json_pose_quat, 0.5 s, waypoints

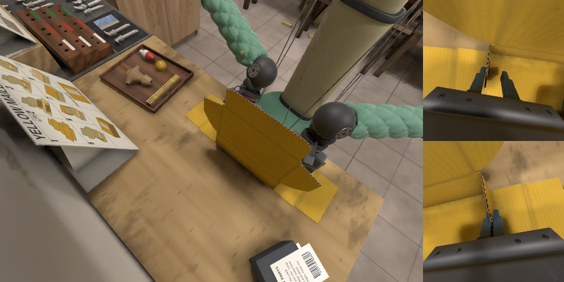R 708 32 23, 56 7 -82, 12 -99 0, 2. L 693 252 42, 40 1 -92, 3 -100 0, 34. Base. Camera 1007 244 612, -33 -32 -89, -76 65 5
{"right": {"position": [0.708, 0.032, 0.023], "rotation": [0.018, -0.953, -0.056, -0.297], "gripper": 0.002}, "left": {"position": [0.693, 0.252, 0.042], "rotation": [0.004, -0.979, -0.017, -0.203], "gripper": 0.034}, "base": [0.000, 0.000, 0.000]}

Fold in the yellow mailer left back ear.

{"right": {"position": [0.709, 0.031, 0.020], "rotation": [0.016, -0.952, -0.054, -0.300], "gripper": 0.000}, "left": {"position": [0.715, 0.203, 0.043], "rotation": [0.008, -0.986, -0.056, -0.157]}}
